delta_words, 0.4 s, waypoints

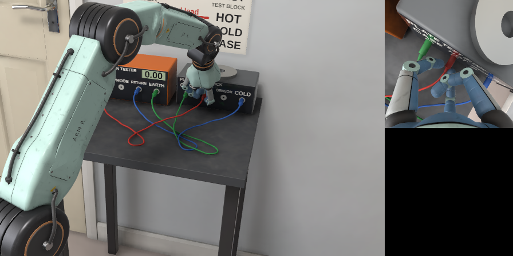R 64 512 1172, 8 87 48, 99 0 -16, 20, tips 0 -19 140, -18 -10 95, -8 11 143. Camera 1366, 3 47 88, 100 -6 0

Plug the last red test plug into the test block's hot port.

R right 0 open 14t500492500i500500501m486502504
